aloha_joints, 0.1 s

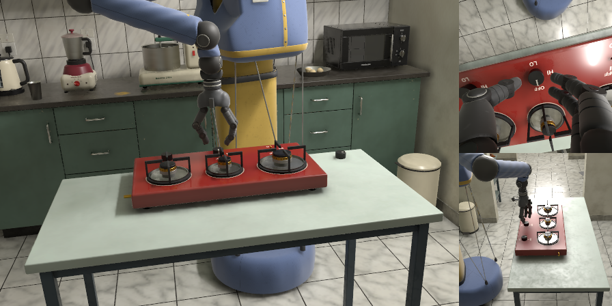R joints 87 71 -111 129 -70 -17 85, 503 -410 120, 2 2 -100, 50 86 2, 54, tips 0 -39 176, 15 38 178, -15 37 178. Torso joints 860. Base. Camera 1953 -950 632, -87 35 -34, 39 92 -5
[1.515, 1.242, -1.943, 2.245, -1.218, -0.290, 1.482, 0.35, 0.000, -0.039, 0.176, 0.015, 0.038, 0.178, -0.015, 0.037, 0.178, 0.860, 0.000, 0.000, 0.000]

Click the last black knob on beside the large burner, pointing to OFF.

[1.527, 1.223, -1.927, 2.262, -1.245, -0.277, 1.524, 0.37, 0.000, -0.040, 0.176, 0.015, 0.039, 0.178, -0.015, 0.039, 0.178, 0.860, 0.000, 0.000, 0.000]
